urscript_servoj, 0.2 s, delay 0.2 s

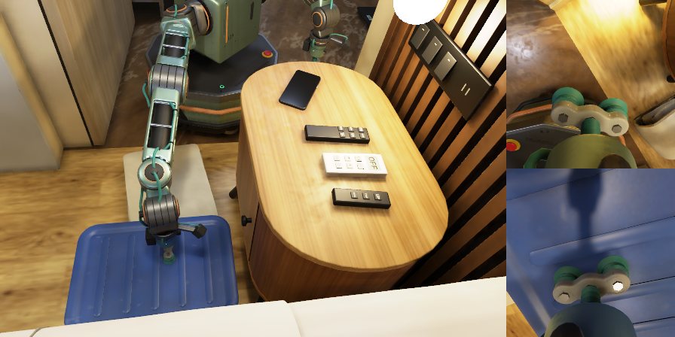R joints 105 49 -18 32 -16 -67 -82, 501 -766 246, 0 0 -100, 71 -70 0, 0. L joints 141 -2 53 102 41 -43 16, 459 -9 402, 0 0 -100, 0 -100 0, 40. Torso joints 4. Camera 881 -1033 1126, -33 55 -77, 80 59 9
servoj([1.8400, 0.8605, -0.3182, 0.5664, -0.2796, -1.1662, -1.4300]) # right
rq_move(255) # right
servoj([2.4686, -0.0345, 0.9251, 1.7852, 0.7159, -0.7468, 0.2809]) # left
rq_move(0) # left
set_torso([0.004])

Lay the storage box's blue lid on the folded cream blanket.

servoj([1.9576, 0.8368, -0.4109, 0.6286, -0.2879, -1.1817, -1.4175]) # right
servoj([2.4687, -0.0333, 0.9253, 1.7868, 0.7155, -0.7454, 0.2814]) # left
